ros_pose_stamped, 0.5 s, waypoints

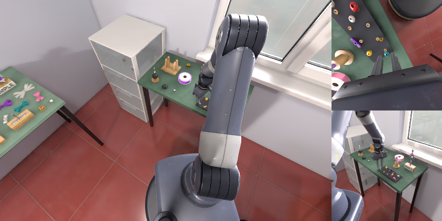R 508 -114 47, 1 0 -100, -59 81 -1, 24. Base. Camera 9 145 755, 53 -6 -85, -11 -99 0
pose: {position: {x: 0.5078, y: -0.1136, z: 0.0466}, orientation: {x: -0.310, y: 0.951, z: -0.003, w: 0.003}}
gripper: {position: 0.0241}
base: {forward: 0.0000, left: 0.0000, turn_left: 0.000}

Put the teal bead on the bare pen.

pose: {position: {x: 0.5082, y: -0.1143, z: 0.0231}, orientation: {x: -0.310, y: 0.951, z: -0.003, w: 0.002}}
base: {forward: -0.0001, left: 0.0000, turn_left: 0.000}
